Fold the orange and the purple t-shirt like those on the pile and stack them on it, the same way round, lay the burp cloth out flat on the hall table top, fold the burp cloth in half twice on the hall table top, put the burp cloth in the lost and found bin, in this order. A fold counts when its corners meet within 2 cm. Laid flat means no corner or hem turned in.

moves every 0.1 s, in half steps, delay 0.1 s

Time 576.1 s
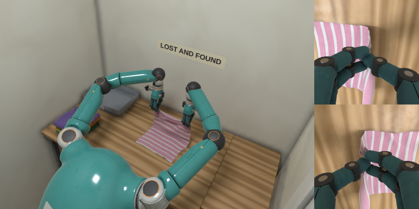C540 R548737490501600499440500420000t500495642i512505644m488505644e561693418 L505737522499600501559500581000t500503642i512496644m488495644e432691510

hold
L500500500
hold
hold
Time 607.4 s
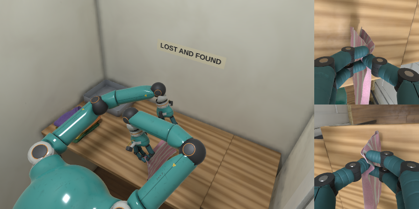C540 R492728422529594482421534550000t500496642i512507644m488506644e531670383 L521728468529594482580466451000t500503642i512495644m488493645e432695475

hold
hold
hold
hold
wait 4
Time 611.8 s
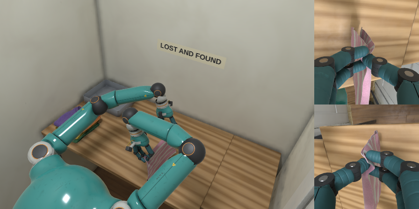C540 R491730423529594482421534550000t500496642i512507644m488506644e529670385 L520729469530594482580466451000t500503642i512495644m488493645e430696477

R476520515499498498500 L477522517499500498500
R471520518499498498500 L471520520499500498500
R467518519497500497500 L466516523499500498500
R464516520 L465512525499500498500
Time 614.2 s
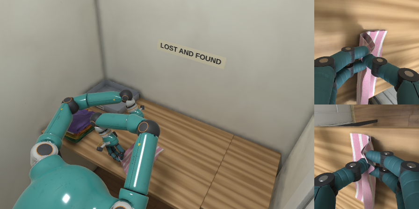C540 R459754443544586473427552545000t500497642i512507644m488506644e493682419 L488753489544586474573449455000t500503642i512495644m488493645e389715498

hold
hold
hold
hold
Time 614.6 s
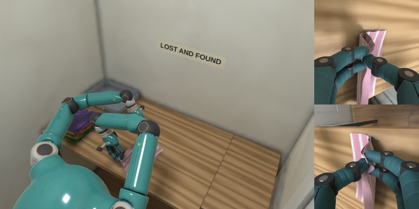C540 R459754443544586473427551545000t500497642i512507644m488506644e493682419 L488753489544586474573449455000t500503642i512495644m488493645e389715498

hold
hold
hold
hold
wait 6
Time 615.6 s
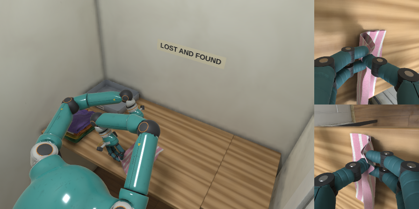C540 R459754443544586473427551545000t500497642i512507644m488506644e493682419 L488753489544586474573449455000t500503642i512495644m488493645e389715498

hold
hold
hold
hold
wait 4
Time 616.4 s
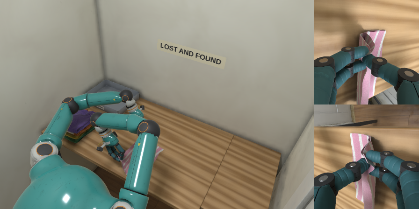C540 R459754443544586473427551545000t500497642i512507644m488506644e493682419 L488753489544586474573449455000t500503642i512495644m488493645e389715498

hold
hold
hold
hold
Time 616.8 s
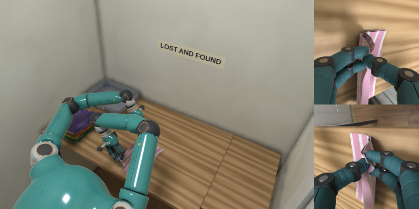C540 R459754443544586473427551545000t500497642i512507644m488506644e493682419 L488753489544586474573449455000t500503642i512495644m488493645e389715498

hold
hold
hold
hold
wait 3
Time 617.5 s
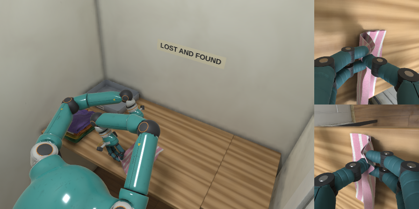C540 R459754443544586473427551545000t500497642i512507644m488506644e493682419 L488753489544586474573449455000t500503642i512495644m488493645e389715498

hold
hold
hold
hold
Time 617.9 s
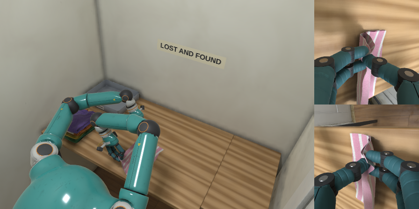C540 R459754443544586473427551545000t500497642i512507644m488506644e493682419 L488753489544586474573449455000t500503642i512495644m488493645e389715498

hold
hold
hold
hold
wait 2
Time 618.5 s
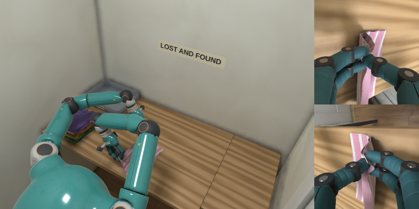C540 R459754443544586473427551545000t500497642i512507644m488506644e493682419 L488753489544586474573449455000t500502642i512495644m488493645e389715498

hold
R495504503498500500500 L497504503499500498500
R493508504499500498500 L495508505
R488512507499500498500 L490514508499500498500
R486516509499500496500 L486516509499500496500
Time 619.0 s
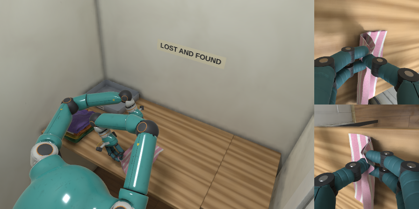C540 R457756444545585472428553545000t500497642i512507644m488506644e491683421 L487755490545585473573448456000t500502642i512495644m488493645e387717498

R485520511497500495500t500521487 L481520512497500495500
R483522512497500495500 L480524514497500495500
R480522514497500495500m500481490 L480524514497500495500
R480524514497500495500 L481524512497500495500
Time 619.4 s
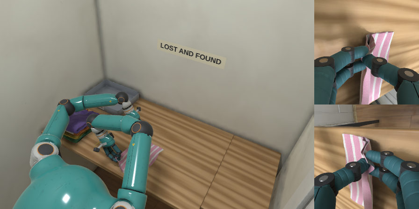C540 R453760447548583470430556543000t500497642i512507644m488506645e484688424 L482759493548583471571444457000t500502641i512494644m488493645e381720498

R481524512497500495500 L480524514498500493500
R481524512498500493500 L480526514496500493500
R481524512498500493500 L480526514495500495500
R479524511497500495500 L479524511497500495500
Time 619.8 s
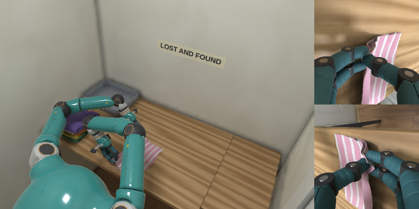C540 R449765449552580468432561542000t500497642i512507644m488506645e476694426 L478765496552580469568440459000t500502642i512494644m488493645e375724498

R481522510497500495500e462520505 L481520510498500493500
R484518508497500495500 L483516510497500495500
R486512505499500496500 L488512507497500497500
R491508504 L493510504499500498500
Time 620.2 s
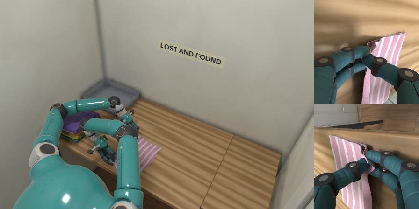C540 R446769451554577466434564540000t500497642i512507644m488506645e470698427 L475768498554577467566437460000t500502642i512494644m488493645e372726498

R495504503500500498500
hold
hold
hold
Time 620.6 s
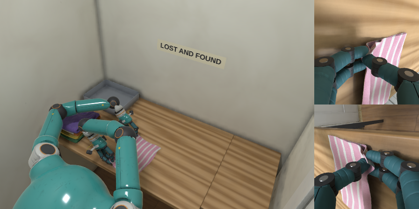C540 R445770451555576466435564541000t500497642i512507644m488506645e468699428 L474769498555577467566436460000t500502642i512494644m488493645e370727498

hold
hold
hold
hold
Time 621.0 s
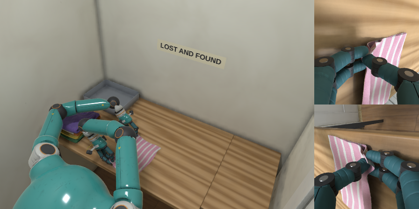C540 R445770451555577466435564541000t500497642i512507644m488506645e468699428 L474769498555577467566436460000t500502642i512494644m488493645e370727498

hold
hold
hold
hold
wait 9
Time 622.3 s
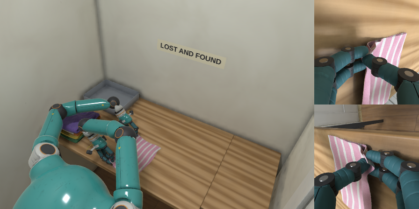C540 R445770451555577466435564541000t500497642i512507644m488506645e468699428 L474769498555577467566436460000t500502642i512494644m488493645e370727498

hold
hold
hold
hold
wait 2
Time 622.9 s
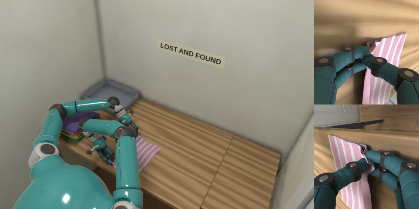C540 R445770451555577466435564541000t500497642i512507644m488506645e468699428 L474769498555577467566436460000t500502642i512494644m488493645e370727498

hold
hold
hold
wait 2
Li500518490
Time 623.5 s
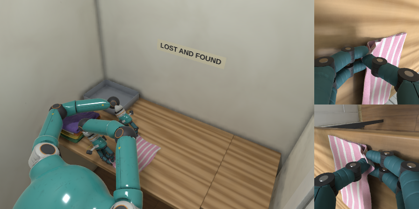C540 R445770451555577466435564541000t500497642i512507644m488506645e468699428 L474769498555577467566436460000t500502642i512494644m488493645e370727498

hold
hold
hold
hold
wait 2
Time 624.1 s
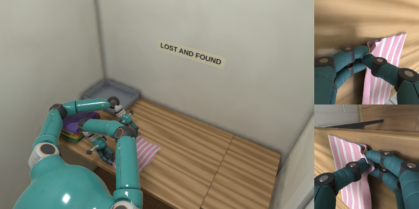C540 R445770451555577466435564541000t500497642i512507644m488506645e468699428 L474769498555577467566436460000t500502642i512494645m488493645e370727498

hold
hold
hold
hold
hold
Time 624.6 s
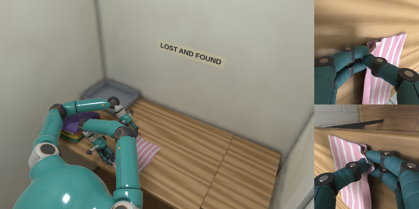C540 R445770451555577466435564541000t500497642i512507644m488506645e468699428 L474769498555577467566436460000t500503642i512494645m488493645e370727498

hold
hold
Rt500520488m500482491 Lt500480488i500517491m500518491
Rt500509494i500492496m500492495 Lt500492495i500507496m500509496
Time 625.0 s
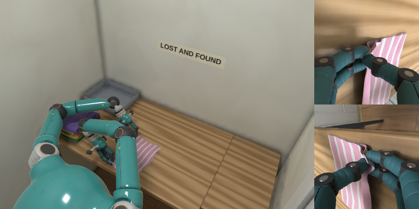C540 R445770451555577466435564541000t500497642i512507644m488506645e468699428 L474769498555577467566436460000t500502642i512494645m488493645e370727498

Rt500490501i500507500m500507500 Lt500510501i500492500m500493500
Rt500480504i500515502m500516502 Lt500521504i500483502m500485502
Rt500478504i500516502m500517502 Lt500522504i500483502m500484502
Rt500486503i500511502m500512502 Lt500514503i500488502
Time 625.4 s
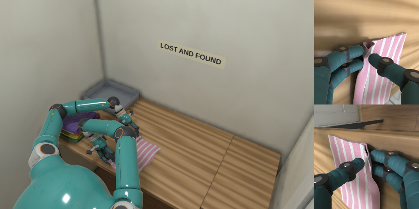C540 R445770451555577466435564541022t500480645i512519646m488519646e468699428 L474769498555577467566436460021t500520645i512481646m488481646e370727498

Rt500495501i500504501m500505501 L498500500t500505501i500496501m500496501
Rm500501500 Li500499500m500499500
Rt500501500 L500500500
hold
R500500502 L500500500
R495500503 L495500503
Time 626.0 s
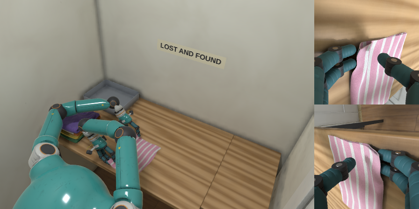C540 R445770451555577466435564541031t500476646i512523647m488523647e468699428 L474769498555577467566436460031t500525646i512477647m488477647e370727498

R490498506 L490498506e492490500
R486496507 L486496507
R483492510 L482494508
R481488512501500502500 L479490511501500502500
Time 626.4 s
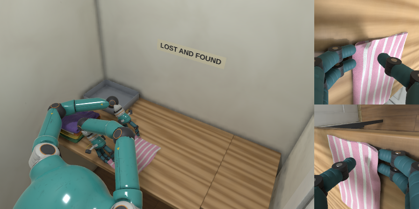C540 R443769453555576466435564541030t500476646i512523647m488523647e465701428 L472769499555577467566436460031t500525646i512477647m488477647e368725497

R478486513501500504500 L478486513
R481480512503500505500 L483480512503500505500
R486476509504500507500 L487478511504500507500
R490472506505500512500 L494474507506500510500
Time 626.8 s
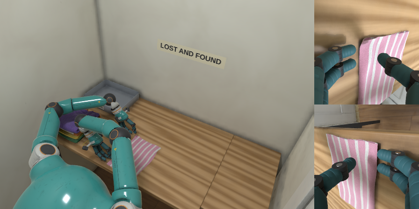C540 R438765456552579468433562542030t500476646i512523647m488523647e463699427 L467765502553579469567439459031t500525646i512477647m488477647e366722497

R495472503507500512500e522468495 L497472503507500514500
R500474502507500512500e522466495 L498474501507500514500
R500478502506500510500 L498476501506500510500
R500484502504500507500 L498482501504500507500
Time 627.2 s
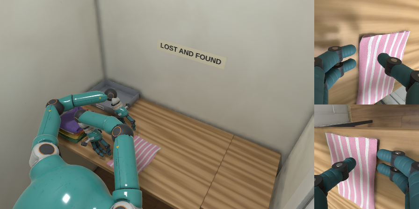C540 R437760456545585472428553545030t500476646i512523647m488523647e467693426 L466760503545585473572447456031t500525646i512477647m488477647e369718497

R500490500503500505500 L500488500503500505500
R500496500 L500496500
R500498500 L500498500
hold
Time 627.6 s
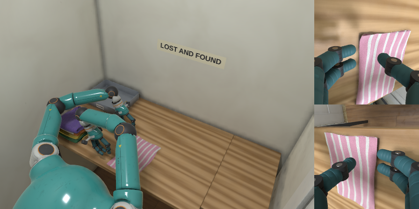C540 R437758457543586473427550545030t500476646i512523647m488523647e469692425 L466757503543587474574450455031t500525646i512477647m488477647e370716498

hold
R509498498500496500500 L501496496500496500500
R515496497500490500500 L500494490500490500500
R521494497500482500500 L500492484500484500500
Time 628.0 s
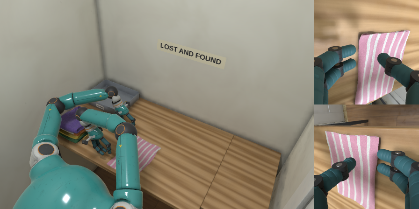C540 R439757456544586475425550543030t500476646i512523647m488523647e470691425 L466757502544587476576450458031t500525646i512477647m488477647e369716497

R528492494500478500500 L499492479500478500500
R536490494500474500500 L500492475500472498500
R541490493500470498500 L500490473500470498500
R539492491500468498500e543472486 L501492471500470500500
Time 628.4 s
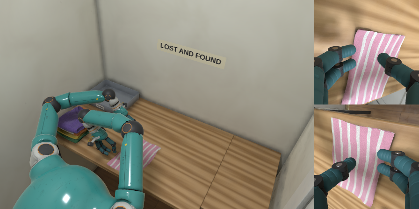C540 R446755455548586484418551527030t500476646i512523647m488523647e478687424 L466755497548586485582449473031t500525646i512477647m488477647e364713496

R539494491500466500500e541472485 L503494472500468500500
R541494493500468500500 L500492473500468498500
R543494494500468498500 L498492473500468498500
R543494494500468498500 L501494471500468500500
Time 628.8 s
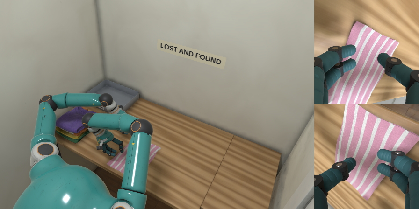C540 R455754454551586497414551506030t500476646i512523647m488523647e488681420 L466753492551586498586449493031t500525646i512477647m488477647e362710495

R543494492500468500500t500496500i500504500m500504500 L501496469500466500500t500504500i500496500m500496500
R544496490498468500500t500488500i500512500m500512500 L501496471498468500500t500512500i500488500m500488500
R544498488498468500500t500485500i500515500m500515500 L499498471498468500500t500514500i500486500m500485500
R542500489500468498500m500511500 L498500473500468498500i500489500
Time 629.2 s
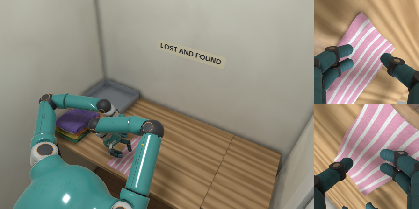C540 R465753452550586510416551485050t500466646i512533647m488533647e500679416 L466752485551586510584448515050t500534646i512467647m488468647e364708496

R542500489500470498500e548488472 L500502473500468498500e522488503
R544500490500470500500e548490470 L501504471500468500500
R543502492500468500500 L503506470500466500500
R543504492500468500500 L503508472500466500500
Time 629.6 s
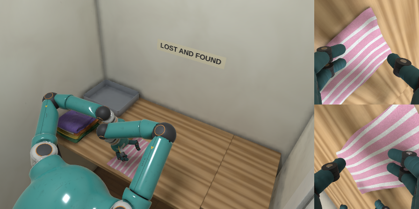C540 R474753450547585522422552465061t500460646i512538647m488538647e511677409 L467753479547585523578447535060t500539646i512462647m488462647e370706496

R543506492500468498500 L501508471500468500500
R544510490500468498500 L501506469500468500500
R542512489500468500500 L501506469500468500500
R543512492500468500500 L499510469500468500500
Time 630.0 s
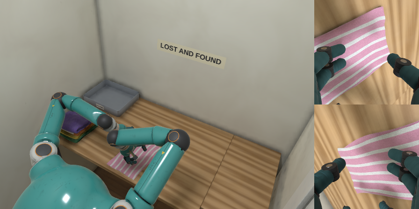C540 R484755448541585533433553447061t500460646i512538647m488538647e524679401 L467755473541585534567447553060t500539646i512462647m488462647e381707497

R541512493500470498500 L500512473500468498500
R536510494500472498500 L502512476498470500500
R532508495500476500500 L503512478498474500500
R526508496500482500500 L502508482500482500500
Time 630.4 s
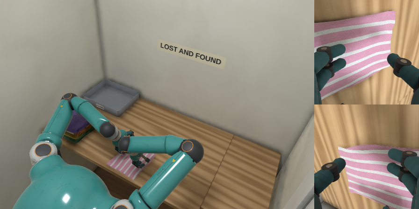C540 R492758447533585541446553434061t500460646i512538647m488538647e535682391 L467757468533585541553447566060t500539646i512462647m488462647e393708496

R517506498500486500500 L501506488500488500500
R508502500 L501502494500494500500
L500500500
hold
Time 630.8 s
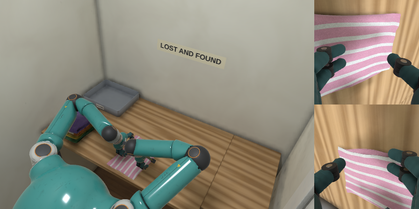C540 R494758447531585543451553431061t500460646i512538647m488538647e538683387 L467758467531585544549447569060t500539646i512462647m488462647e397708496

hold
hold
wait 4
B496500502
B484501506
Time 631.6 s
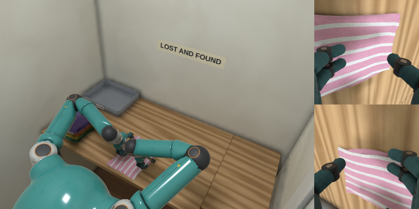C540 R494758447531585543451553431061t500460646i512538647m488538647e537683387 L467758467531585543549447569060t500539646i512462647m488462647e396708495

B468503511
R493496494 B456504515
B452504517
B456503516
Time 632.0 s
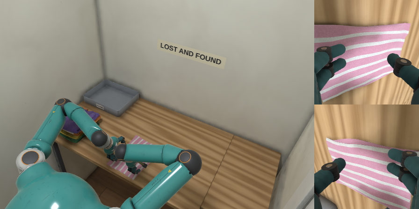C540 R478758436529585545454553429061t500460646i512538647m488538647e525683379 L451757455529585545546447571060t500539646i512462647m488462647e380708481

B468502512
R503502503 B486501505
hold
hold
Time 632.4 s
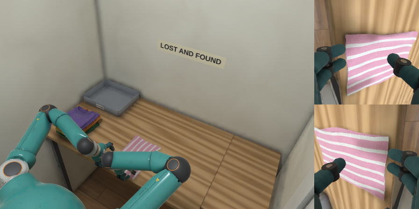C540 R471758430528585545455553428061t500460646i512538647m488538647e519683375 L443757449528584546544446572060t500539646i512462647m488462647e371708474

hold
hold
hold
hold
